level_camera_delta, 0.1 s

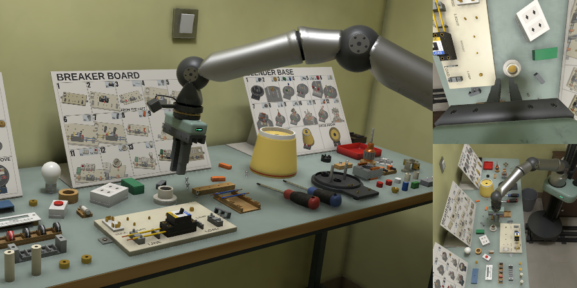R -54 410 1238, -9 99 -6, -59 0 81, 17. Camera 500, 2 27 96, 100 -9 0

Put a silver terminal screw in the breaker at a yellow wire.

R507506546504500494500
